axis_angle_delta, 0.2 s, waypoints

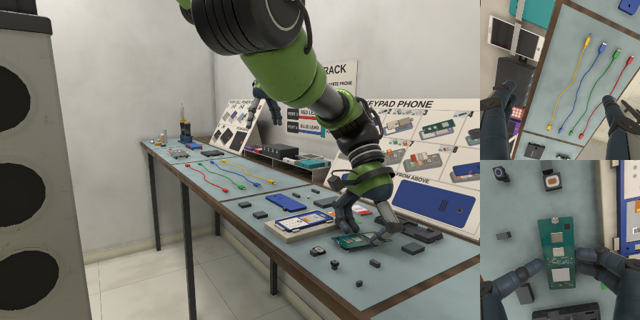R 389 -248 5, -7 3 -100, 36 93 0, 43, tips 0 -31 129, 12 29 130, -12 29 131. L 638 238 186, 0 0 -100, -100 0 0, 126, tips 0 75 145, 12 -74 147, -12 -74 147. Base. Camera -132 -477 280, 66 72 -21, 74 -68 -2

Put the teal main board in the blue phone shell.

right position: 0.0 0.0 -0.2; gripper: 4.3; thumb: 0.0 0.0 0.0; index: 0.0 0.0 0.0; middle: 0.0 0.0 0.0
left position: 0.0 0.0 0.0
base: 0.0 0.0 0.0
